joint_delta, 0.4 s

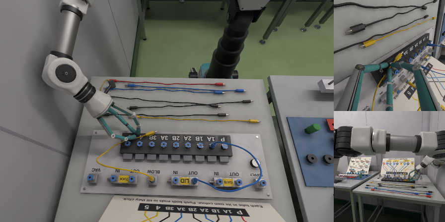R joints 79 83 -96 70 -43 64 113, 553 -497 45, 32 53 -78, 70 42 57, 9, tips 0 -11 199, 9 5 199, -9 6 199. Torso joints 312. Base. Camera 762 -381 654, -43 0 -90, 3 100 -1

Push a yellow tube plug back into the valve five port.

R499504500516497486527500t500501500i500500500m500500500 B500500500
